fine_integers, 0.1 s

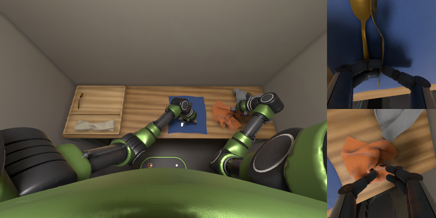R 422 -461 127, 14 -21 -97, -28 -95 16, 18, tips 0 -19 145, 12 17 147, -12 17 147. L 404 -157 10, 0 0 -100, -30 -96 0, 0, tips 0 9 128, 12 -8 130, -12 -9 130. Base. Head 0 66. Camera 93 -2 918, 41 0 -91, 0 -100 0
42220,-46060,12667,29135,-3997,2453,1840,0,-1852,14514,1152,1710,14651,-1151,1686,14664,40407,-15685,971,31055,-4701,16,11,0,881,12807,1151,-764,12965,-1151,-915,12985,0,0,0,9,11495

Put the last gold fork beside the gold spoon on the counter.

42219,-46070,12663,29116,-3994,2473,1836,0,-1849,14552,1152,1704,14633,-1152,1680,14669,40402,-15979,1197,31023,-4741,73,616,0,1281,12807,1151,-1064,12965,-1151,-1315,12985,1,-14,-3,20,11493
